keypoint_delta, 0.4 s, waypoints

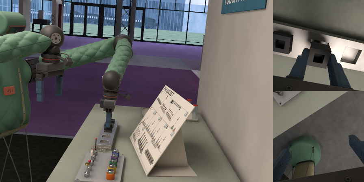R -293 281 1264, 0 100 0, -34 0 -94, 110. L -95 473 1617, 0 100 0, -3 0 -100, 35. Base. Camera 1375, 1 19 98, 100 -8 0

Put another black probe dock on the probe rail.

R500500500500500500500500500 L498519500503500511503500491 B500500500
